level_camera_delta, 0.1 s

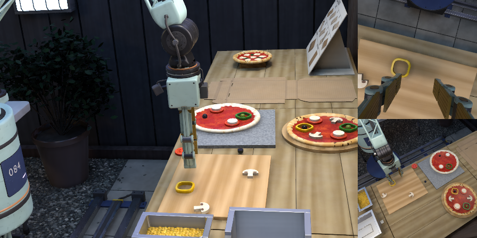R -22 680 1370, 1 100 2, 10 -2 100, 73. Camera 780, -3 39 92, 100 8 0

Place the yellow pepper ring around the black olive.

R484513469498506501500
